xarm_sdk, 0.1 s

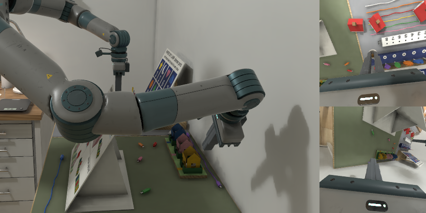R 691 -316 1021, -5 65 -76, -5 76 65, 0. L 497 392 943, 0 0 -100, 3 100 0, 11. Base. Camera 393 -1230 1412, 17 94 -29, 99 -16 5
right.set_servo_cartesian([690.6, -316.2, 1021.5, 139.3, 0.0, -176.0])
right.set_gripper_position(0)
left.set_servo_cartesian([497.2, 392.2, 942.6, 179.9, -0.2, 178.5])
left.set_gripper_position(74)
base.move(0.0, 0.0, 0.0)

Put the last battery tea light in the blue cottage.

right.set_servo_cartesian([690.6, -316.2, 1021.4, 139.2, 0.0, -176.0])
left.set_servo_cartesian([526.9, 353.3, 948.5, 179.9, 0.0, 178.5])
left.set_gripper_position(58)
base.move(0.0, -0.1, 0.0)
